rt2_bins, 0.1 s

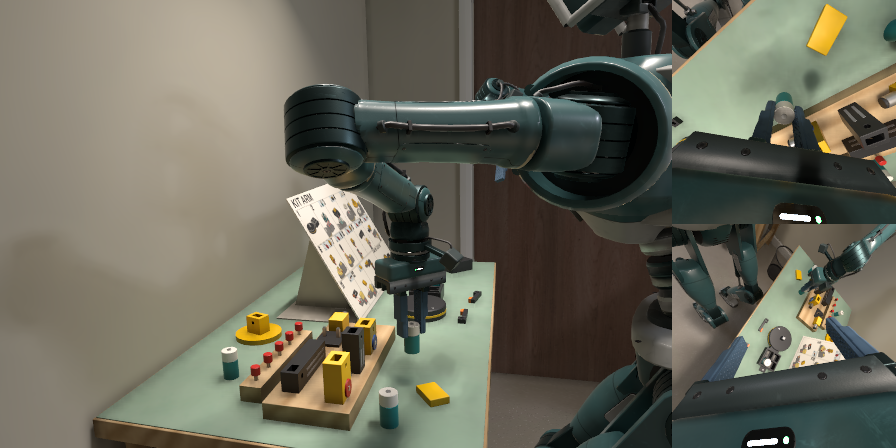R 327 -186 1077, -16 70 -70, 38 70 61, 110. L 315 178 831, 1 0 -100, 45 89 1, 25. Base. Camera -75 899 1164, 59 -79 -18, -81 -59 -5

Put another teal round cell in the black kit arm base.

0 128 128 128 128 128 128 0 136 112 133 128 128 128 254 128 128 128
